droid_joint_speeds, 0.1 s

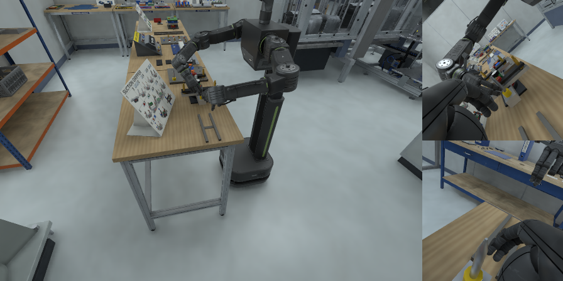R joints 80 2 -93 59 126 -71 -45, 460 116 1010, -40 -7 -91, -17 99 0, 38, tips 13 15 105, 20 65 105, 5 65 105, -8 34 56, -18 33 50. L joints 84 77 -93 83 147 -80 -94, 445 355 1070, 0 -34 -94, -1 94 -34, 52, tips 13 -7 105, 20 -71 106, 6 -72 105, -9 -34 55, -18 -33 50. Torso joints 802. Base. Camera 655 1177 1595, -19 -71 -67, -97 23 2

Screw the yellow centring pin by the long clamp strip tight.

[-0.04, 0.02, -0.01, 0.05, -0.03, 0.05, 0.01, 0.51, 0.000, 0.000, 0.000, 0.000, 0.000, 0.000, 0.000, 0.000, 0.000, 0.000, 0.000, 0.000, 0.000, 0.000, 0.000, 0.00, 0.00, 0.00, 0.00, 0.00, 0.00, 0.00, 0.35, 0.000, 0.000, 0.000, 0.000, 0.000, 0.000, 0.000, 0.000, 0.000, 0.000, 0.000, 0.000, 0.000, 0.000, 0.000, 0.000, 0.000, 0.000, 0.00]
